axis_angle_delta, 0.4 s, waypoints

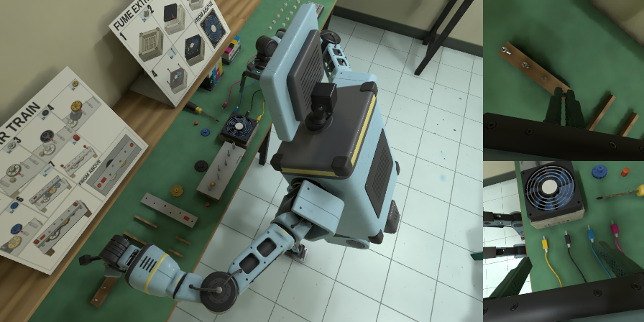R 451 -219 904, 1 50 -86, 100 0 1, 110. L 576 626 867, 34 15 -93, 42 -91 1, 8. Base. Camera 119 595 1892, 21 -43 -88, -90 -43 0

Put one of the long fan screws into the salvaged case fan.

right position: 0.0 0.0 0.0
left position: -4.1 -11.1 5.7; rotation: 0.07 -0.01 -1.00 5.1; gripper: 0.0
base: 0.0 0.0 0.0
